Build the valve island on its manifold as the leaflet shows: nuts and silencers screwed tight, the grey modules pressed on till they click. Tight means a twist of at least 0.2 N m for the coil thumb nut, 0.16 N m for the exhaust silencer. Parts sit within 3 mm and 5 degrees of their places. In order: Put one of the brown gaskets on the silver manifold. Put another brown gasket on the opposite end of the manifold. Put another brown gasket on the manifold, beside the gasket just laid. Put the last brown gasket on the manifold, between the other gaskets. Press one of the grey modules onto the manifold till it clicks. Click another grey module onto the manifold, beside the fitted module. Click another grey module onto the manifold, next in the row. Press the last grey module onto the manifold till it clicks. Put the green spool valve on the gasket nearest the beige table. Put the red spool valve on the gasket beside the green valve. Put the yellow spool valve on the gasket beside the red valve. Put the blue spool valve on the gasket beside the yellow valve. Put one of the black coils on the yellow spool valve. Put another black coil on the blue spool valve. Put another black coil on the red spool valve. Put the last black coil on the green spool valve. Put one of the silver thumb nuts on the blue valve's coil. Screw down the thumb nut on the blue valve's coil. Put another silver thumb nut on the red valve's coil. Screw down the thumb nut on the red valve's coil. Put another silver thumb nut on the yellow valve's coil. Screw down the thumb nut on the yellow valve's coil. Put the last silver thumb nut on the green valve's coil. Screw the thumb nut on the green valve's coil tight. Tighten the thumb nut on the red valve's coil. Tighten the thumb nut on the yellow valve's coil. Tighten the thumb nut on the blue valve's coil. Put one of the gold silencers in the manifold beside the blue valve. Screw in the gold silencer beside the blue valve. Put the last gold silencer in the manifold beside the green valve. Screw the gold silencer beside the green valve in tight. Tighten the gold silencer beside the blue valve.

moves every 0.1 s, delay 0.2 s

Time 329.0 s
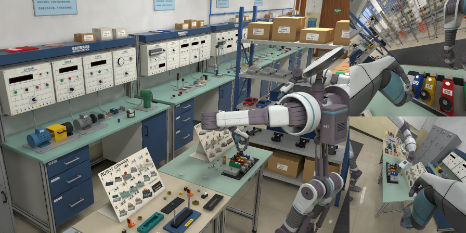C520 R713696881500600500407500463022t524529633i525588635m509554592e824644826 L620763812500600500402500483010t522464652i524423654m509445588e548672716

Lt497485496i505516495
Lt498484496i505516495
Lt498483497i504516495
Lt499482497i503517495
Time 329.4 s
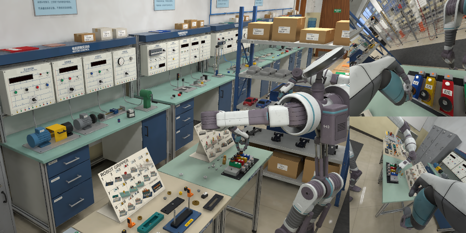C520 R713696881500600500407500463022t524529633i525588635m509554592e824644826 L620763812500600500402500482008t518463652i527424655m509445588e548672716

Lt500481497i502517495
Lt502482497i500517495
Lt504483497i498516495
Lt497499500i503501500
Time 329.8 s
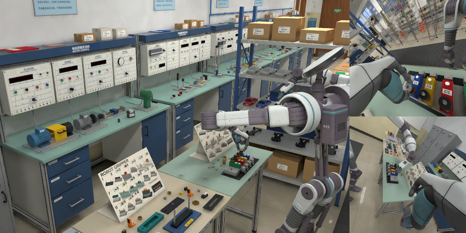C520 R713695881500600500407500463022t524529633i525588635m509554592e824644826 L620762812500600500402500482002t510459653i535428655m509445588e548672716

Lt495502500i504498500
Lt496503500i503496500
Lt502506500i498494500
Lt510509500i491491500
